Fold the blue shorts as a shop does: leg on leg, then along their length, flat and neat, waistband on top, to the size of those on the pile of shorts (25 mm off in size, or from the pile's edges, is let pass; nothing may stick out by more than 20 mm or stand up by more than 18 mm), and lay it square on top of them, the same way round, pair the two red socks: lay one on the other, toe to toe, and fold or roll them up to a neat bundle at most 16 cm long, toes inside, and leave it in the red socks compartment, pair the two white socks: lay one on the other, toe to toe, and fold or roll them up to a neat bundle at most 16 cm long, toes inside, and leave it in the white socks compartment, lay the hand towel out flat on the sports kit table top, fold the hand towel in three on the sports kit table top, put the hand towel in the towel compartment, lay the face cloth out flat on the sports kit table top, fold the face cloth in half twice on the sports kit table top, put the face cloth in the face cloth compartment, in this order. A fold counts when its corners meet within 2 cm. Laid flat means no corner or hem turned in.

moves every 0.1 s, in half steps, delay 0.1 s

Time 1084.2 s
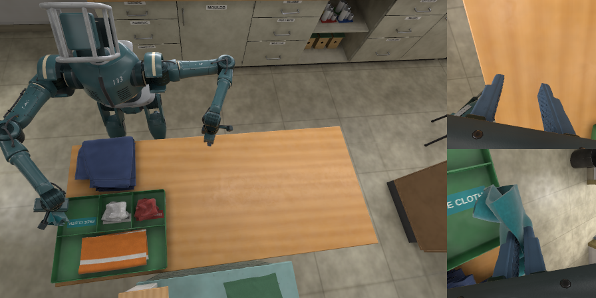C567 R336785290452587495413451489008e316723350 L507789379500600499477499403044e522735454

R472500495
R473500493
R471500492500500502500
R471504492500498504500
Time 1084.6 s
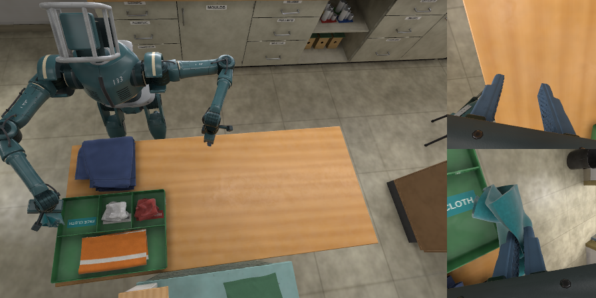C567 R330785289451587495414450490008e314723351 L507789379500600499477499403044e522735454

R468508494502498504500
R468510496502500504500
R468510496
R474510497500498504500
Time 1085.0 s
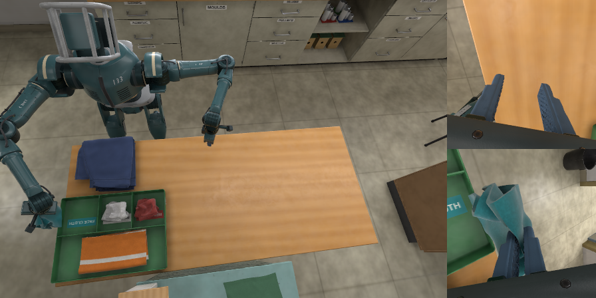C567 R324786288449586495415448490008e311724351 L507789379500600499477499403044e522735454

R478512497
R484516498
R488520499500500502500
R492524499
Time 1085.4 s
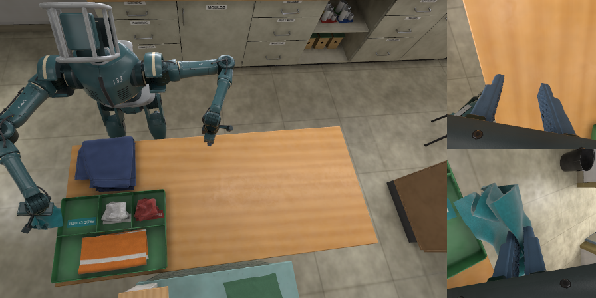C567 R319789287448585495416447489008e309725352 L507789379500600499477499403044e522735454

R494528499
R496526500
R502522500
R514514502500500502500
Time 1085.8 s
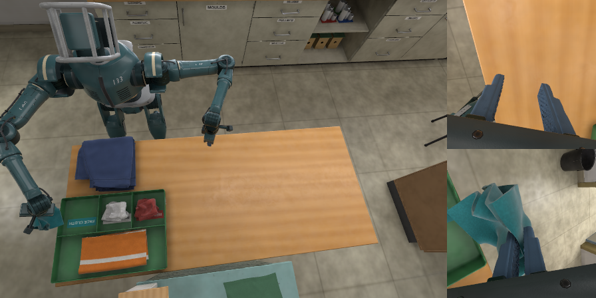C567 R318795287447585495416447490008e309728351 L507789379500600499477499403044e522735454

R524512503
R530508504
R534508502500500504500
R532508502
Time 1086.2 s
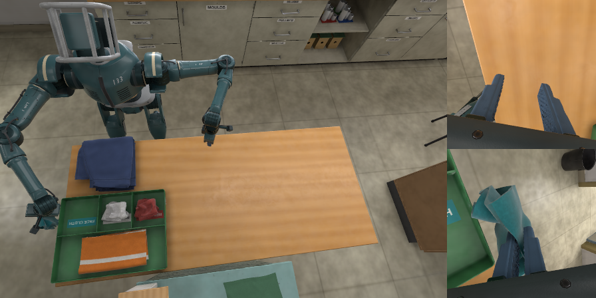C567 R322797287447584495416446490008e312730350 L507789379500600499477499403044e522735454

R528512503
R524512505500498502500
R524512505
R524512503
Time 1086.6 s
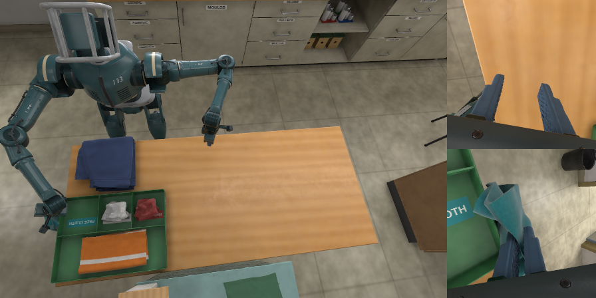C567 R328800288445583494417445490008e317731349 L507789379500600499477499403044e522735454

R524512503500500502500
R526514501
R526516501
R524518503
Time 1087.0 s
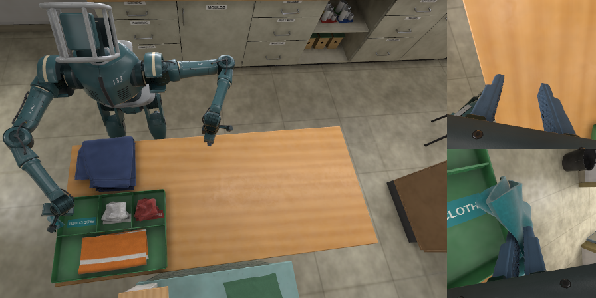C567 R333802288445583494418444490008e321733348 L507789379500600499477499403044e522735454

R522518503
R520518502
R516514502
R512512501
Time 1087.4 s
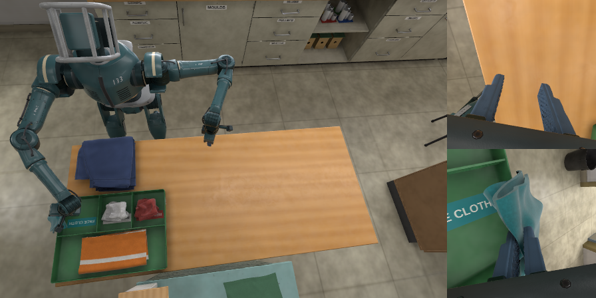C567 R338806289445583494418444490008e325736348 L507789379500600499477499403044e522735454

R510512501
R506508501
R502502500
hold
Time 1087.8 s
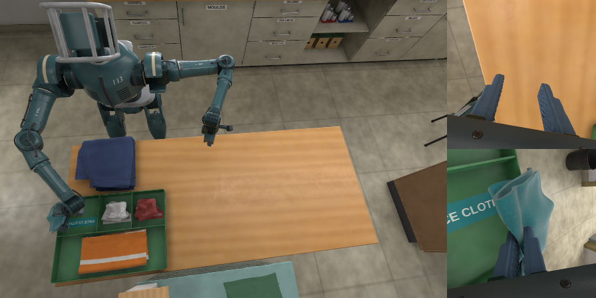C567 R340809289445583494418444490008e327737348 L507789379500600499477499403044e522735454

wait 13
R504504500
R510508503502500500500
R516514504502500498500
R520516502500500498500
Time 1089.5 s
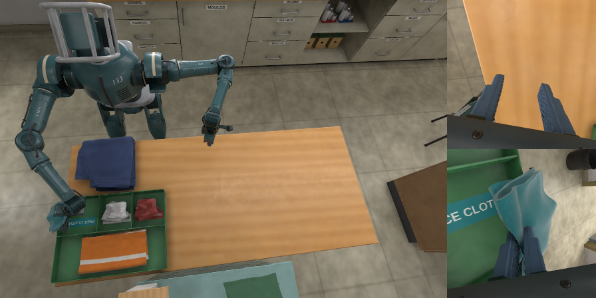C567 R341809289445583494417444490008e328738348 L507789379500600499477499403044e522735454

R520516502500500498500
R520514502500500498500
R522514505500500496500
R524514505500500496500
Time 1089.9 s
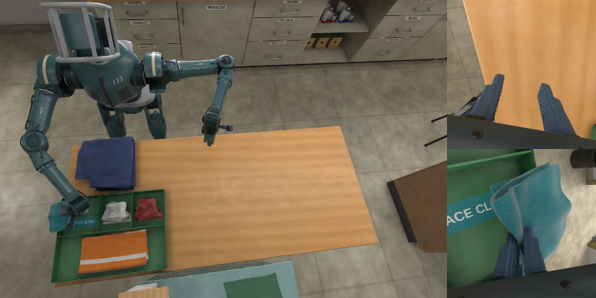C567 R345813290446584495416446490008e331740348 L507789379500600499477499403044e522735454

R522514503501498494500
R522514501501498494500
R520512500501500494500
R522508503501500494500
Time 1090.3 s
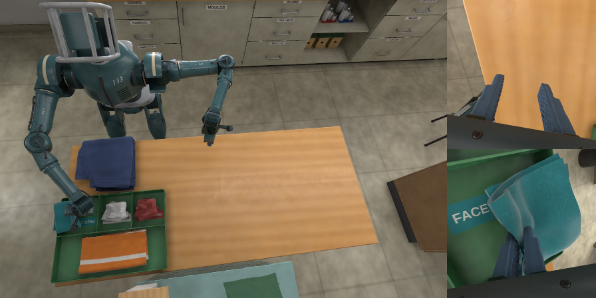C567 R349815290449586495415449489008e334742348 L507789379500600499477499403044e522735454

R518506504501500494500
R512504503
R506502501500500496500
hold
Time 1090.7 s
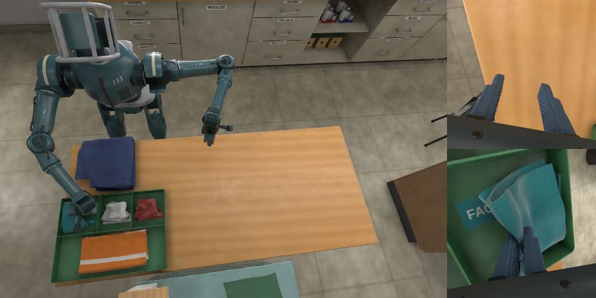C567 R353817291453588495413452490008e335743348 L507789379500600499477499403044e522735454

hold
hold
R504502500500498498500
R510504501501498494500
R514508502503498492500
